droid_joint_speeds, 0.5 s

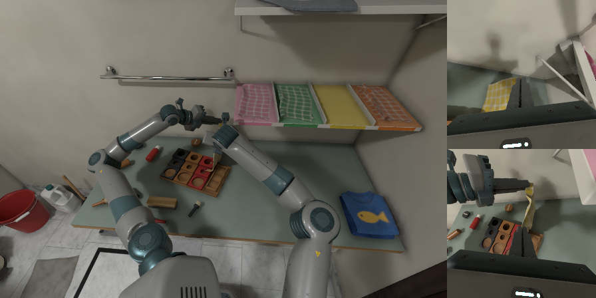R joints 107 -23 -71 73 78 -70 63, 479 445 213, 27 61 -74, 67 -67 -31, 2. L joints 92 95 -68 111 88 -52 82, 597 574 211, 87 -13 -48, 40 -39 83, 2. Torso joints 438. Base. Camera 107 -87 834, 44 56 -71, 77 -63 -3

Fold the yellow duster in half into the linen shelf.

[-0.01, 0.00, -0.01, 0.01, -0.01, 0.00, 0.01, 0.99, -0.01, 0.00, -0.01, 0.00, -0.01, 0.01, 0.00, 1.00, -0.002, 0.000, 0.000, 0.000]
